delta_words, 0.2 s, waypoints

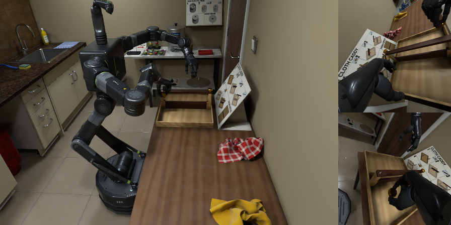R -62 675 1276, 0 100 1, 74 0 67, 13, tips 15 28 124, 15 67 125, 6 45 63, -10 42 56, -22 42 51. L 118 644 1500, 0 100 0, -45 0 89, 69, tips 15 -5 125, 24 -89 125, 6 -89 125, -10 -41 66, -22 -39 60. Base. Camera 833, -2 54 84, 100 4 0

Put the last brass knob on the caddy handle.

R left 10 up 20 away 50 ccw 8 close 13t501511497i502488497m500500500r500500500l501499501 L away 1 cw 1t500500500i500500500m500500500r500500499l500500499 B500500499
